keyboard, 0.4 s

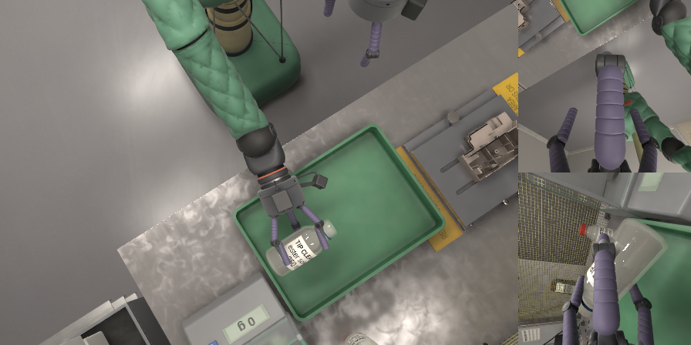R 94 893 12, 40 21 -89, -76 61 -20, 78. L 161 643 352, 0 100 0, -84 0 -54, 102. Camera 1007, 0 98 19, 100 0 0

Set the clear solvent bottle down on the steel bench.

R> f7 s1 k3 q1 j6 x12
